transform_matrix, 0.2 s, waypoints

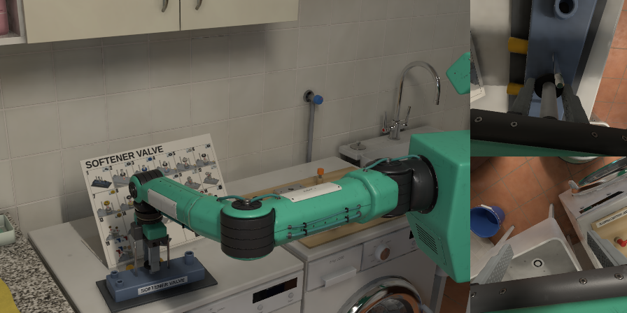R 460 -332 216, 0 0 -100, 0 100 0, 110. L 264 768 77, 1 -1 -100, -98 -21 -1, 40. Base. Camera -1030 911 869, 90 -25 -37, -26 -97 2
right matrix: -1.000 0.000 -0.002 0.460 0.000 1.000 -0.001 -0.332 0.002 -0.001 -1.000 0.216; gripper: 0.110
left matrix: 0.214 -0.977 0.011 0.264 -0.977 -0.214 -0.008 0.768 0.010 -0.009 -1.000 0.077; gripper: 0.040
base: 0.000 0.000 0.000

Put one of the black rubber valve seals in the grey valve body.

right matrix: -1.000 0.000 -0.001 0.460 0.000 1.000 0.000 -0.332 0.001 0.000 -1.000 0.216
left matrix: 0.214 -0.977 0.010 0.265 -0.977 -0.214 -0.009 0.767 0.011 -0.008 -1.000 0.070; gripper: 0.058
